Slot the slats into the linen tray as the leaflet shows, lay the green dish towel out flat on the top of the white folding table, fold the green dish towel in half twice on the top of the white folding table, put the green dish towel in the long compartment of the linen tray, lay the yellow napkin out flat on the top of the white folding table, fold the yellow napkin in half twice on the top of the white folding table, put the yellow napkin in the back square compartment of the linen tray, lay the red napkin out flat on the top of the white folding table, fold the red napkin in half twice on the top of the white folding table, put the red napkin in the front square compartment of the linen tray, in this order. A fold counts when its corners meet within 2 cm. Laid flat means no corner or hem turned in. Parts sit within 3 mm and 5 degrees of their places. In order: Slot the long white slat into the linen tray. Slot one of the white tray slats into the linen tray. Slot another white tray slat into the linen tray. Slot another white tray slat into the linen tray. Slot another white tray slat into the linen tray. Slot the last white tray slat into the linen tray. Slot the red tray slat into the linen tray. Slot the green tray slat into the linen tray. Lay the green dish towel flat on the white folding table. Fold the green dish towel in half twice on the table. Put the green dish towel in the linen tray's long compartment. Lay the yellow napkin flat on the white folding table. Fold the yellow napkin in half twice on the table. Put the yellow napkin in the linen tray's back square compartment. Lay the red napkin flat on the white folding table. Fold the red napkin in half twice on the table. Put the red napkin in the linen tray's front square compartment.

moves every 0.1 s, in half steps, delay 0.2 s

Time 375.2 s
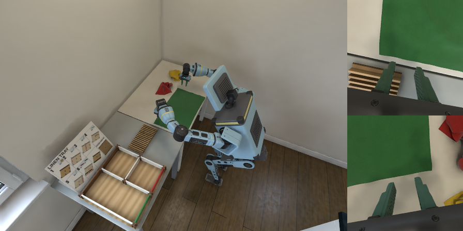C550 R530828629498600500408498540036e604786614 L476829510499600501591502459036e519780447

R473512518501500497500 L473512513
R487508510 L487506505
hold
L500498500
hold
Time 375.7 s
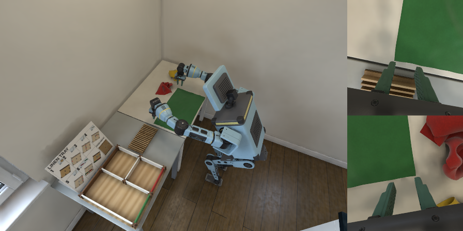C550 R523831633501600499409501541036e593785603 L468832513500600501591500459036e520782456

hold
R498516501 L498514501
R499530503 L497528499
R499538503 L497536499
R499538503 L497538499
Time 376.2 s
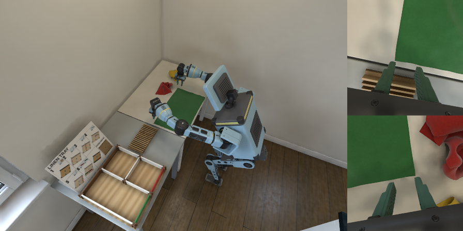C550 R523834633501600500409501541036e593787604 L468834513500600501591500459036e520784456

R499538503 L500538500
R499536503 L500534500
R501530502 L500528500
R500522500 L500518500
R498514501 L500512500
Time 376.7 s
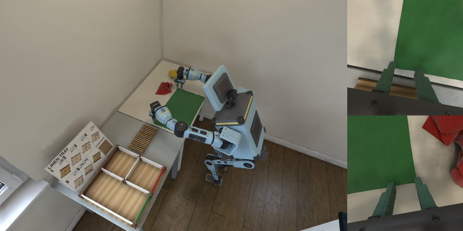C550 R523844634501600500409501541036e594793605 L468844513500600500591500459036e520789456

R500510500 L500510500
R500510500 L500510500
R500510500 L501510502
hold
hold
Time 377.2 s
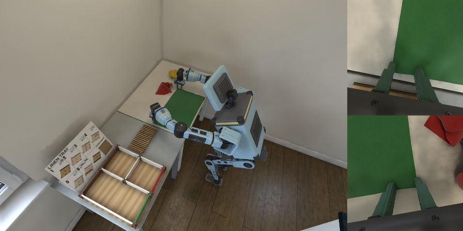C550 R522847634500600500409500541036e593794604 L468847513500600501591500459036e520790456

R502508499500500500491 L503504501499502498490
R505506497500500500490e515496517 L504504500499502498490
R506506499500500500494 L505504497500500500496
R505506497499500498490 L505504497500500500490
R507506496 L505504497
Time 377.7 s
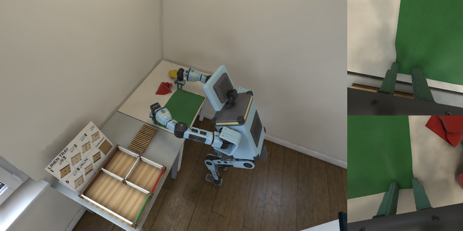C550 R523847634500600500409500541023e596793607 L468847513500600500591500459026e519790455

R508506498500500500493 L505504497500498500493
R508506498 L505504497
R506506499499500498497 L507504496500500500497
R506506499 L507504496
R506506499500500500495 L505504497499500498495
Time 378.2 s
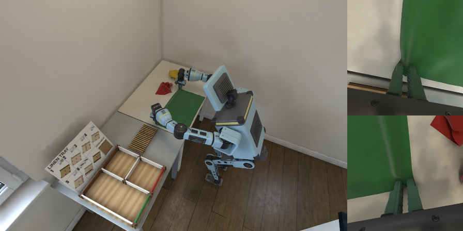C550 R525847633500600500409500541004e598793609 L470847512500600500591500459005e519790452

R506506499 L505504497
R504506500
L501504497500500500500
hold
hold
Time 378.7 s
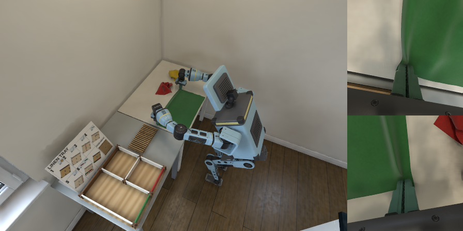C550 R526847633500600500409500541002e600793611 L471847512500600500591500459002e519789451

hold
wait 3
R506494499 L503492498
R511482498 L505480497
R511472496 L507472496
R513470495 L510472494
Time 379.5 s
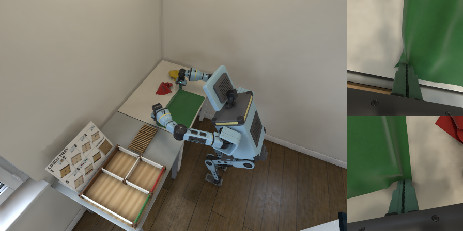C550 R527845632500600500409500541002e601792612 L472845511500600500591500459002e518788450

R517470493 L516470491
R522468490 L522468490e499474475
R524464490 L523466489
R524464490 L523466489
R520468491 L520468491
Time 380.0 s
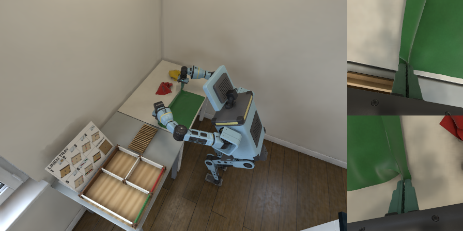C550 R532836630500600500409500541002e608789617 L477836509500600500591500459002e518783444

R517474493 L517474493
R510486497 L510486494
hold
hold
hold
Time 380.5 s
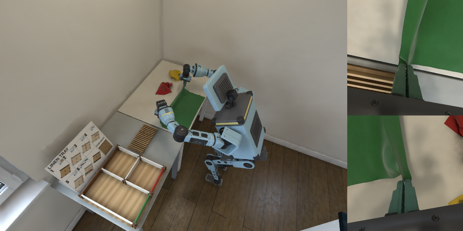C550 R535831629500600500409500541002e611787620 L480831507500600500591500459002e518780440

R500500500
hold
R500498500e504492500 L500498500
R506488499504500507500 L508490498502500508500
R514478496507500517500 L513478495507500517500
R519470493510500522500 L518468492510500522500
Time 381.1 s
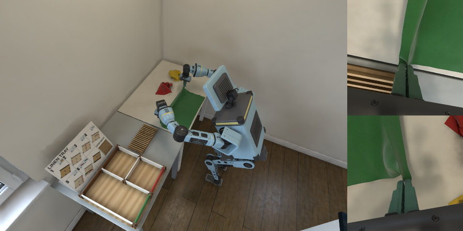C550 R536830629498600501409498541002e613786621 L481830507498600501591502459002e519779439

R520466491511500523500 L521466492511500523500
R518470492509500523500 L519470493510500522500
R515476494506500518500 L516476495509500516500
R507488496503500510500 L508486498505500509500
R502498499 L502496499
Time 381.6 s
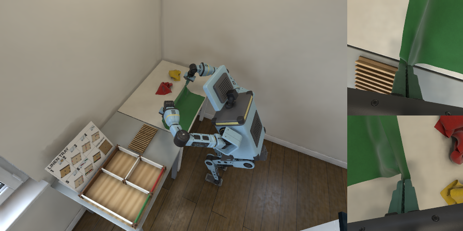C550 R541822627478597510411476540002e628785628 L486822505478597510588524460002e520775426

hold
hold
hold
hold
B492500500
B477500500
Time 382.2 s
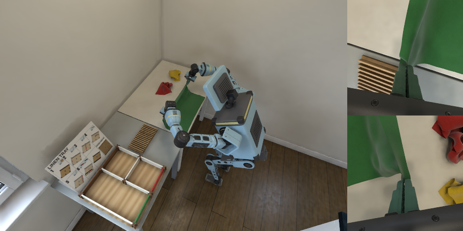C550 R541821626477597510412475540002e629785628 L486821505477597511588526460002e520775425

B462500500
B453500500
B453500500
B461500500
B476500500
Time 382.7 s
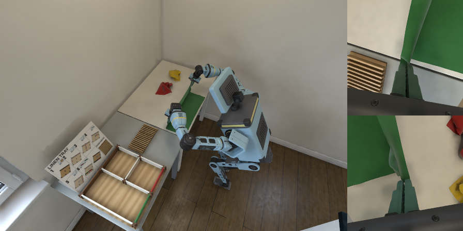C550 R557821619477597510412474540002e647785619 L502821498477597511588526460002e538775417

hold
hold
hold
hold
R503496498
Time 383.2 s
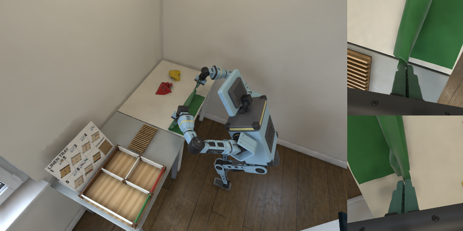C550 R564822615477597510412475540002e652785617 L509822494477597511588526460002e543775414

hold
hold
hold
hold
hold
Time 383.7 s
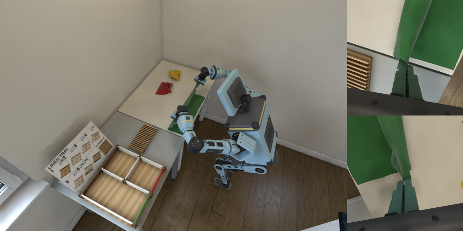C550 R564821615477597510412475540002e652785617 L509821494477597511588526460002e543775414

R510508497506500510500 L508508498504500511500
R518516494510500522500 L517516493510500522500
R524518490511500526500 L524516490512500525500
R525518488512500528500 L526516489512500528500
R523520489513500527500 L526518489512500528500
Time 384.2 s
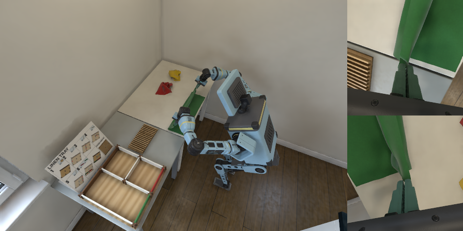C550 R567824614467593515415463538002e661788620 L512823493466593515585537462002e544776407

R523520489513500527500 L524520490513500527500
R523518489513498530500 L524518490514500529500
R524518490512498528500 L524518490512500528500
R523520491510500522500 L524520493509500523500
R520522491507500517500 L519520493507500517500e500512493
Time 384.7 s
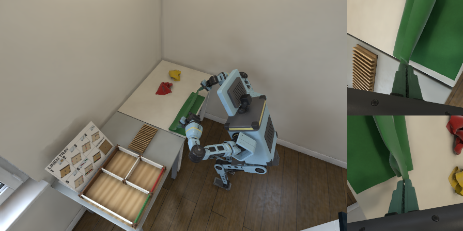C550 R574829611443578525429438532002e679794622 L519828490443578526571563468002e546781399

R517522490506500515500 L518522492506500515500
R517522493506500515500 L517522493506500515500
R517522493508500514500 L517524493507500512500
R516522491507500512500 L517524493505500513500
R516522491505500513500 L517522493506500515500
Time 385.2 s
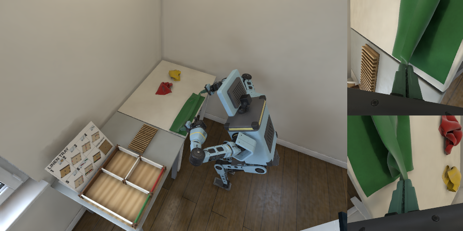C550 R579835609431566531440425527002e688797621 L525834488431566531560575473002e546786397

R518522492505500513500 L517522493506500515500
R518520492505500513500 L517522493505498513500
R514518492505500513500 L515520494506498510500
R509512495 L509512495504500507500
R503504498
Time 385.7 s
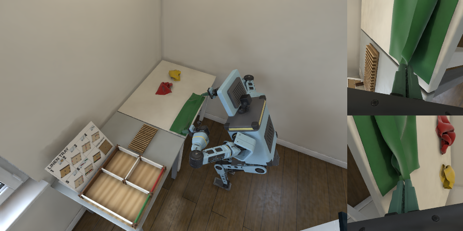C550 R584840606424555534450417522002e695800620 L529840486424555534550584477002e545793397

L500500500
hold
hold
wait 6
R499506498 L501506502
R498512497500500500515 L503510505500500500514
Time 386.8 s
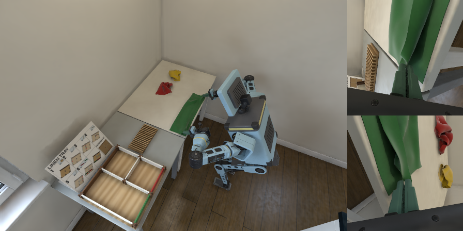C550 R584841606423553535451415522002e695800620 L530841486422553534548585478002e545794397

R499510498500500500513 L500508504500500500513
hold
R502502499
hold
hold
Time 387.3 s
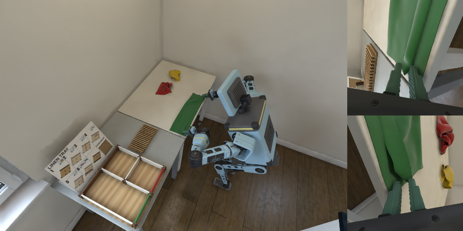C550 R584843605423553535451415522014e695801620 L530843487422553535548585478015e545795398

hold
R508490498499500494500 L509490495496500493500
R518480494495500487500 L517480490495500487500e504472491
R522474494493500483500 L518476487494500485500
R520476495493500483500 L516476488493500483500
R514470496490500478500 L511470491490500478500
R510460497487500473500 L510462494487500473500
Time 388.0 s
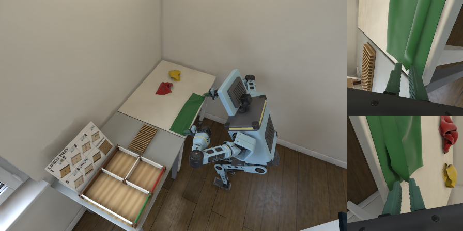C550 R588839604428562532443421525015e696797620 L533839484428561532556579475015e546789396

R507456496486500471500 L509456495485500470500
R507456496486500469500 L507454496486500469500
R507460496487500470500 L508458498487500470500
R507466496489500477500 L508466498489500477500e504468502
R503480498493500488500e483484503 L505480497495500487500
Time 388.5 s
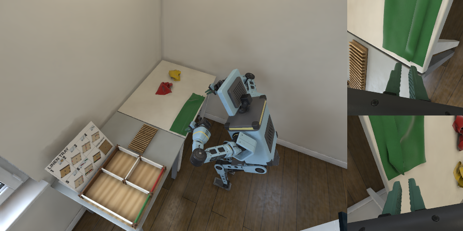C550 R590828603447582524425442533015e688792621 L536827483447581524574558467015e547778395

R502492499497500495500
R500498500
hold
hold
hold
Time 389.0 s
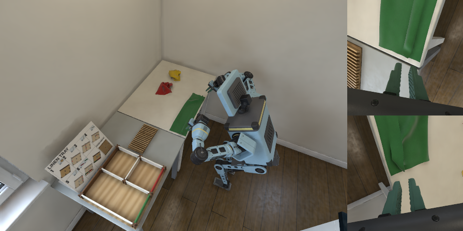C550 R591824603455587520421451535015e686790622 L537824482454586521579550465015e548776395

R496504500499500494504 L493506504493500488503
R490506503495500487508 L485512506488500475506
R489508504494500485500 L481514511486500469500
R490508503494500485504 L483514510486500469504
R490508503493500483500 L484514509486500471500e490498531
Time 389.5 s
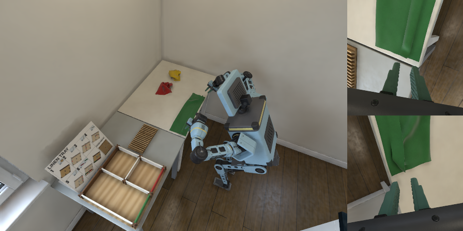C550 R590825603460590518418457536023e681790622 L535825483465592515584538462021e547776399

R490508503493500483503 L484512509487500470503
R490510503494500485500 L484512509487500470500
R492510502492500486504 L483512507486500471503
R493508504493500483500 L483512507486500471500
R490508503493500483504 L483510507486500469503
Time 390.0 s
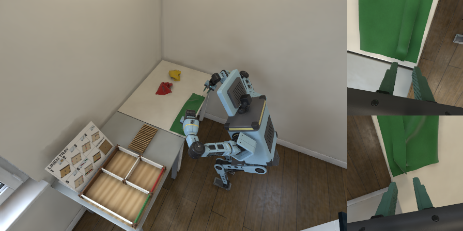C550 R587827604474596512412472539034e673789621 L530829486494600503591507459031e544777409

R490508503494500485500 L484510505486500469500
R492508502494502485504 L484510505486500471503
R492508502494500485500 L485510506486500471500
R490506503494500485503 L483508507486500471503
R490506503494500485500 L483510507487500473500e501510564
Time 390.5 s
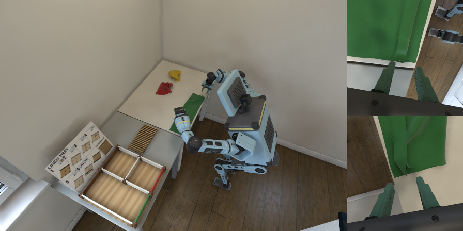C550 R585830605489599505409488541042e664789620 L526832488523597490588475460037e541781423

R492506502494500485500 L485508506488500475500
L490504503494500485500
R498502501499500498500
R500498500 L500498500500500500500
hold
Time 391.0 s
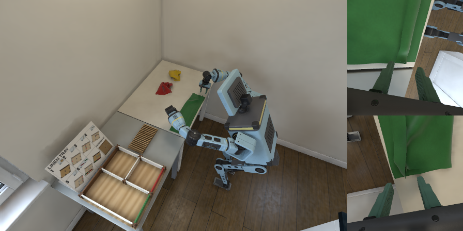C550 R583831606501600500409500541045e658788619 L522834489543588481580453464040e542784435

hold
hold
hold
R502512499500500500503 L502512496504500511500e498490476
R503524501500500500495 L504522495509500523500
R503528501 L506524494512500525500
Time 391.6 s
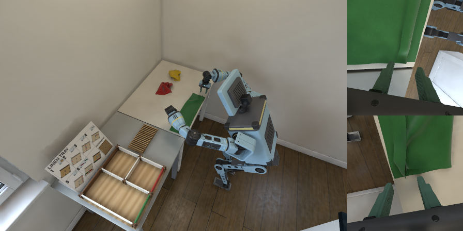C550 R583831606500600500409500541045e658788619 L522834489542589481581454463040e541783433

R503528501500500500497 L507522496512500525500
R503528501 L507522496512500525500
R504528502 L507520496510500522500
R502528503 L502518496507500512500
R501524502500500500489 L502514499
